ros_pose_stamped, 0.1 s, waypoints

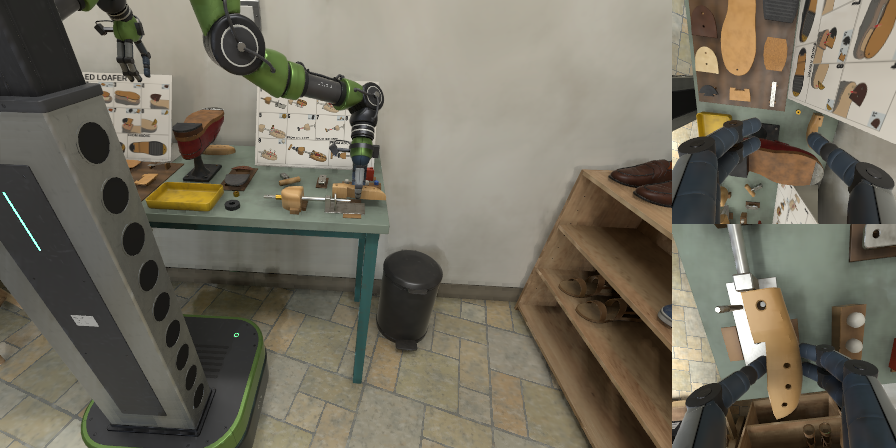R 220 -551 847, 2 1 -100, 100 -4 2, 29, tips 0 -23 144, 12 22 146, -12 24 146. L 439 118 1093, 0 0 -100, 100 2 0, 50, tips 0 34 145, 12 -33 147, -12 -33 147. Base. Camera -580 -518 1265, 83 3 -56, 5 -100 2
right_pose: {position: {x: 0.2200, y: -0.5513, z: 0.8465}, orientation: {x: 0.720, y: 0.694, z: 0.012, w: 0.004}}
right_gripper: {position: 0.0286}
right_thumb: {thumb_x: 0.0000, thumb_y: -0.0225, thumb_z: 0.1441}
right_index: {index_x: 0.0115, index_y: 0.0223, index_z: 0.1459}
right_middle: {middle_x: -0.0115, middle_y: 0.0240, middle_z: 0.1462}
left_pose: {position: {x: 0.4390, y: 0.1177, z: 1.0934}, orientation: {x: -0.701, y: -0.713, z: 0.001, w: 0.002}}
left_gripper: {position: 0.0502}
left_thumb: {thumb_x: 0.0000, thumb_y: 0.0344, thumb_z: 0.1451}
left_index: {index_x: 0.0115, index_y: -0.0329, index_z: 0.1469}
left_middle: {middle_x: -0.0115, middle_y: -0.0329, middle_z: 0.1469}
base: {forward: 0.0000, left: 0.0000, turn_left: 0.000}

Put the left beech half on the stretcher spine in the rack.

right_pose: {position: {x: 0.2202, y: -0.5507, z: 0.8400}, orientation: {x: 0.723, y: 0.691, z: 0.012, w: 0.005}}
right_gripper: {position: 0.0145}
right_thumb: {thumb_x: 0.0000, thumb_y: 0.0016, thumb_z: 0.1340}
right_index: {index_x: 0.0115, index_y: 0.0007, index_z: 0.1380}
right_middle: {middle_x: -0.0115, middle_y: 0.0002, middle_z: 0.1373}
left_pose: {position: {x: 0.4392, y: 0.1181, z: 1.0933}, orientation: {x: -0.701, y: -0.713, z: 0.001, w: 0.001}}
left_gripper: {position: 0.0503}
left_thumb: {thumb_x: 0.0000, thumb_y: 0.0344, thumb_z: 0.1450}
left_index: {index_x: 0.0115, index_y: -0.0332, index_z: 0.1469}
left_middle: {middle_x: -0.0115, middle_y: -0.0332, middle_z: 0.1469}
base: {forward: 0.0002, left: 0.0003, turn_left: 0.001}
